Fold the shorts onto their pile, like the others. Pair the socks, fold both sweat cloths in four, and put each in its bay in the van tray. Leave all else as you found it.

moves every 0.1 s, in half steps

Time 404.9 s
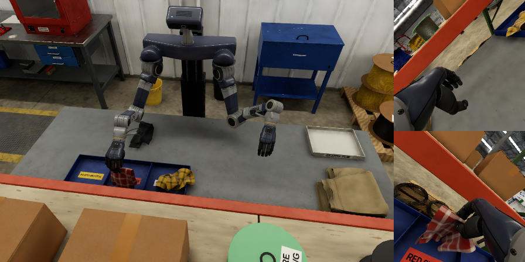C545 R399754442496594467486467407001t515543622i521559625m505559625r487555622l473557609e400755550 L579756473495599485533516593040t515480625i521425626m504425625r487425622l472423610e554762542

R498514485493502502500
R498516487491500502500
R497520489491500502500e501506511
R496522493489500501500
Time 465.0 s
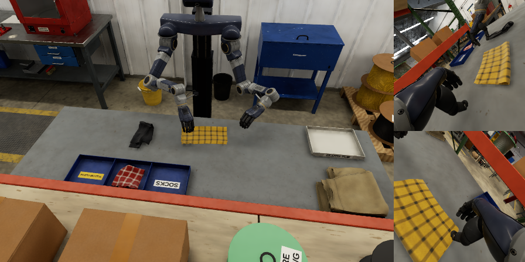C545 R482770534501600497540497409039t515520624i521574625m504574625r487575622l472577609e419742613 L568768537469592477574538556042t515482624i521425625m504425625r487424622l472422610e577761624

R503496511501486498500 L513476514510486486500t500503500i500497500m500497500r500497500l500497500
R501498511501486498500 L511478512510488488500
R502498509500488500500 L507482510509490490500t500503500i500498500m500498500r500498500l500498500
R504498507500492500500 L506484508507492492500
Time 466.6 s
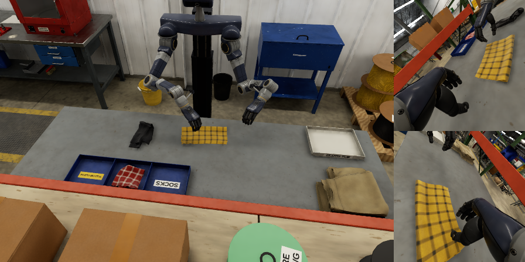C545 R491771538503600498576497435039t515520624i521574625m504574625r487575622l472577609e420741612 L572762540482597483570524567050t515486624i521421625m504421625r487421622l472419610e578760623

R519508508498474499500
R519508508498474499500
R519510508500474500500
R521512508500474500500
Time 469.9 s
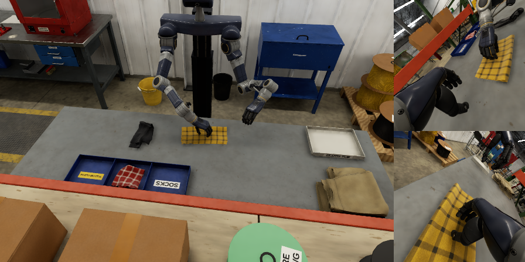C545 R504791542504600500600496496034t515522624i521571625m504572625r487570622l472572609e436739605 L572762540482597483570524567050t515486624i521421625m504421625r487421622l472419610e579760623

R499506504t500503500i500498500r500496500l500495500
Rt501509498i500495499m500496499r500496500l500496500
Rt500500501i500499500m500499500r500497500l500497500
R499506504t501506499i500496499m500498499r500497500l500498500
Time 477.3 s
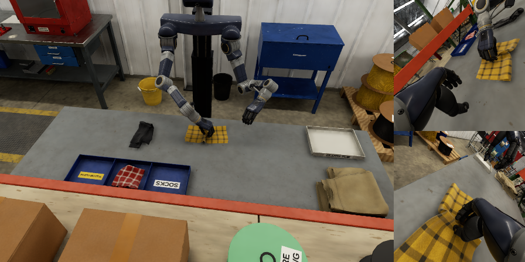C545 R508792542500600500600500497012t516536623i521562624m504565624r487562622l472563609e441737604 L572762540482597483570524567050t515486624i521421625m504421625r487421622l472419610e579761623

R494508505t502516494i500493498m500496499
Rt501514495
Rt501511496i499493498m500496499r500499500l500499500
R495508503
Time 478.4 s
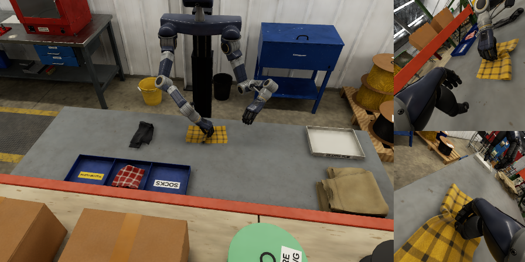C545 R508792542500600500600500497002t516544621i521560624m504562624r487559622l472561609e441737604 L572762540482597483570524567050t515486624i521421625m504421625r487421622l472419610e579761623

R497494503t500504499m500498500r500499500
R497486503t500503499i500496499
R497482503t500502499i500497499m500499500
R497484503t500497501i500501500m500502501r500503500l500503500
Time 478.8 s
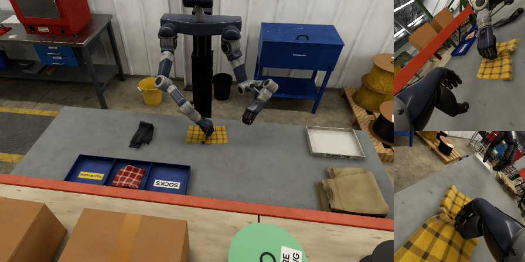C545 R508789542499600500600501497001t516544621i521559624m504560624r487558622l472560609e440737604 L572762540482597483570524567050t515486624i521421625m504421625r487421622l472419610e579761623

R497488503t499490502i500504501m500503501r500505500l500505500
Rt499477503i500515501m500513501r500515500l499514500
R499496502t499473502i500520501m500516500r500519500l500517500
R499498502t500480501m500514500l500514500
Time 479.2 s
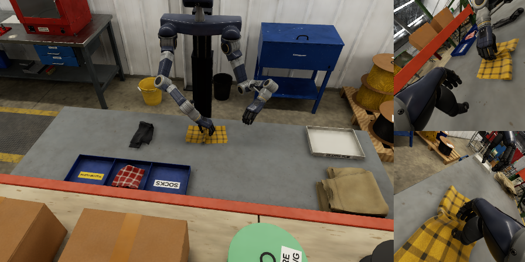C545 R508788542499600500600501497040t515520624i521575625m504574625r487575622l472576609e439736603 L572762540482597483570524567050t515486624i521421625m504421625r487421622l472419610e579761623

Rl501509500
Ri500502500
hold
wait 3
R497504503
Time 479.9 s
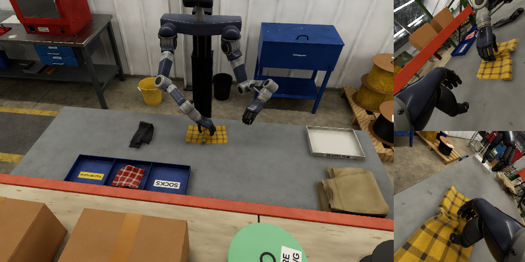C545 R508788542499600500600501497050t515514624i521579625m504579625r487580622l473582609e439736603 L572762540482597483570524567050t515486624i521421625m504421625r487421622l472419610e579761623

R497514503
R499520502
R499520502
R499518502
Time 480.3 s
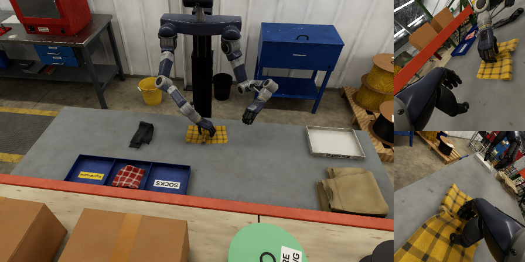C545 R508791542500600500600500497050t515514624i521579625m504578625r487580622l473582609e441737604 L572762540482597483570524567050t515486624i521421625m504421625r487421622l472419610e579761623

R497516503
R495514503m500502501
R495510503t500501501
Rt500505500i500499500m500500501r500494500l500493500
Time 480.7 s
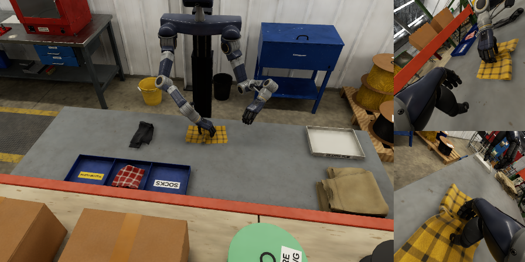C545 R508791542500600500600500497050t515514624i521579625m504578625r487580622l473582609e441737604 L572762540482597483570524567050t515486624i521421625m504421625r487421622l472419610e579761623

R497508503t500512499i500495500m500498500
Rt501519497i500491499m500496499
Rt501518497i500490499m500495499r500497500l500498500
R495506503t501514497i500490499m500494500r500496500l500496500
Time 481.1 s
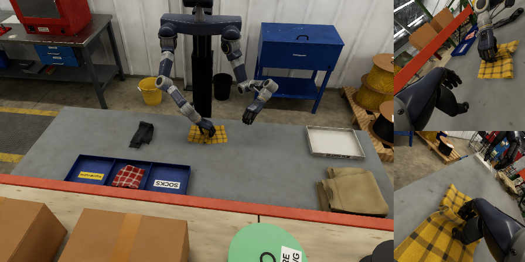C545 R509792542500600500600500497028t516530622i521572624m504575624r487574622l473575610e441737604 L572762540482597483570524567050t515486624i521421625m504421625r487421622l472419610e579761623

Rt500504500i500494500r500495500l500495500
Rt500499501m500496501r500494500l500494500
R495506503t499496502r500495500l500495500
Rt499496501i500500501r500497500l500497500
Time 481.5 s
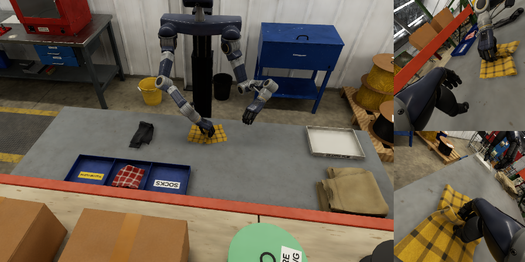C545 R508792542500600500600500497020t516533622i521566624m504569624r487567622l473569610e441737604 L572762540482597483570524567050t515486624i521421625m504421625r487421622l472419610e579761623

R495508503t499494502i500502501m500501501r500501500l500501500
Rt499492502i500503501m500500501r500503500l500503500
Rt499492502
R495508503t500499501i500501501r500496500l500497500
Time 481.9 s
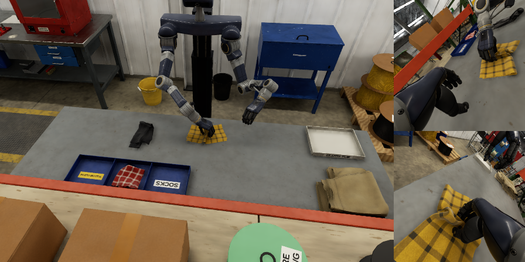C545 R508791542500600500600500497025t515528624i521567625m504569625r487569622l473570610e441737604 L572762540482597483570524567050t515486624i521421625m504421625r487421622l472419610e579761623

Rt501508499i500497500m500499500
R494508505t502515496i500493498m500497499l500496500
Rt501514496i500493498m500496499r500498500l500497500
R495506503t501513495i500493498m500495499r500498500
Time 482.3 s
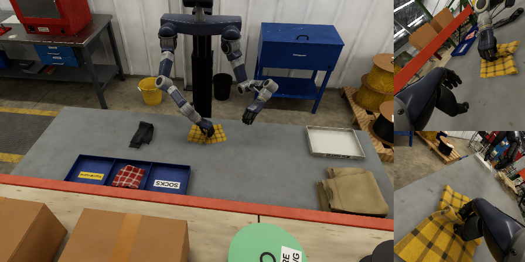C545 R508792542500600500600500497009t516539621i521562623m504566624r487564622l472566610e441738604 L572762540482597483570524567050t515486624i521421625m504421625r487421622l472419610e579761623

Rt500508497l500498500
Rt501506498
R497506503t500504499i500496500r500499500l500498500
Rt500502500i500497500r500498500
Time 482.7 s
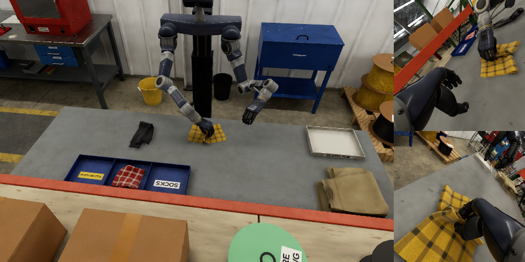C545 R508792542500600500600500497005t516542621i521561623m504563623r487562622l472564610e441737604 L572762540482597483570524567050t515486624i521421625m504421625r487421622l472419610e579761623

Rt500500501i500498501m500500501
Rt500498501i500500501m500501501r500498500l500499500
Rt500497501r500498500l500498500
Rt500497501r500498500
Rt500497501i500502501
Rt500497501m500501501
Rt500501500i500500501m500500501
Rt501509498i500496499m500498500
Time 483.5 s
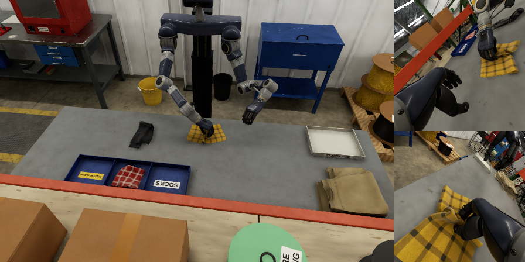C545 R509791542500600500600500497008t516538623i521559625m504562625r487558622l472561610e441737604 L572762540482597483570524567050t515486624i521421625m504421625r487421622l472419610e579761623

Rt501516494i500492497m500496499l500499500
Rt501516494m500495498r500499500l500498500
Ri499492498m500496499r500498500
hold
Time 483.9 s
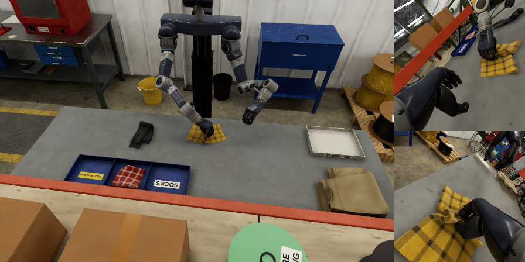C545 R508792542500600500600500497002t515541622i521558624m504560624r487557622l472559610e441737604 L572762540482597483570524567050t515486624i521421625m504421625r487421622l472419610e579761623

hold
Rt502514494i500492497m500497499r500499500l500499500
Rt502515494m500497499r500499500
hold
R495506503
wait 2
R497500503i499491497
R497494503
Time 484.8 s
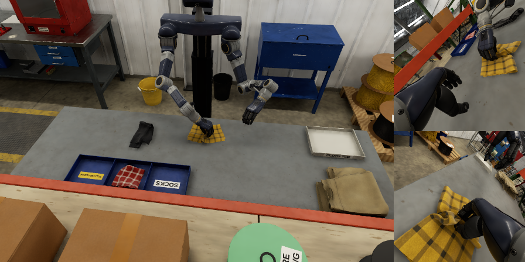C545 R508791542500600500600500497001t515542622i521558624m504559624r487556622l472558610e441737604 L572762540482597483570524567050t515486624i521421625m504421625r487421622l472419610e579761623

R497484503r500499500l500499500
R497474503
R497470503m501496499
R497472503
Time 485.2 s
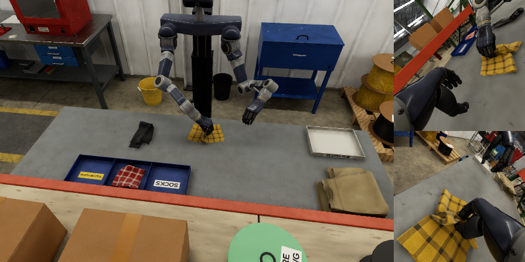C545 R508786542499600500600501497001t515542622i520558624m504559624r487556622l472557610e439736603 L572762540482597483570524567050t515486624i521421625m504421625r487421622l472419610e579761623

R497474503
R498478501i500490497
R498484501
R499488502r500499500
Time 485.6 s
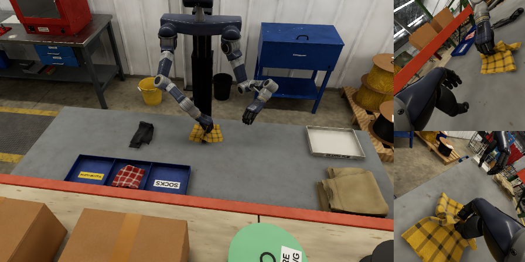C545 R508782542499600500600501497001t516542622i521558625m505559624r487556622l473557610e439735603 L572762540482597483570524567050t515486624i521421625m504421625r487421622l472419610e579761623

Rt502515494
hold
Rl500499500
hold
R497496503
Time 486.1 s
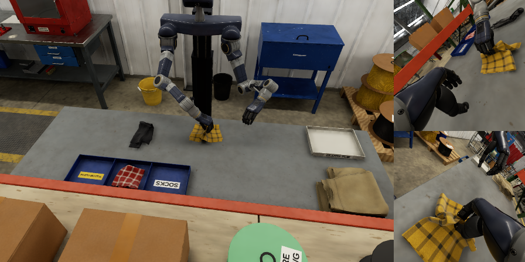C545 R508782542499600500600501497001t516542622i521558625m505559624r487555622l472556610e439735603 L572762540482597483570524567050t515486624i521421625m504421625r487421622l472419610e579761623

R497482503
R499468504
R499452504501500498500
R499440502
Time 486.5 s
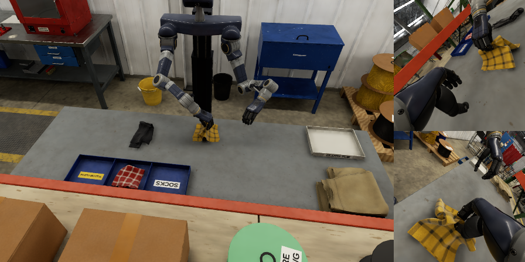C545 R508774542500600500600500497001t516542622i521558625m505559624r487555622l473556609e438733602 L572762540482597483570524567050t515486624i521421625m504421625r487421622l472419610e579761623

R500438500
R499442502499500498500e493472488
R499448502
R498452501501500498500
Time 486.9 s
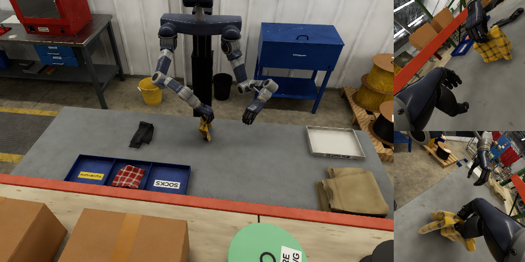C545 R508763542501600500600499497001t516542622i521558625m505559624r487555622l473556609e436728600 L572762540482597483570524567050t515486624i521421625m504421625r487421622l472419610e578760623

R497456503
R497460503501500498500
R498468501499500496500
R498476501499502496500
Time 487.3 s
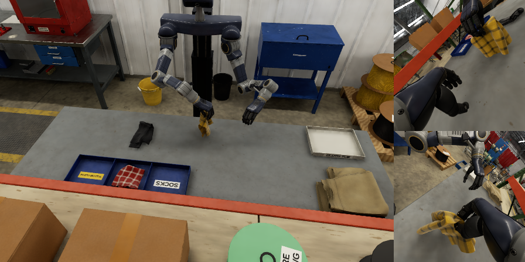C545 R508754542503600500600497497001t516543622i521558625m505559624r487555622l473556609e436725598 L572762540482597483570524567050t515486624i521421625m504421625r487421622l472419610e578760623

R493478504499506496500
R488480505499510496500i500489496m500496498
R482484505499516496500
R477486506499520496500
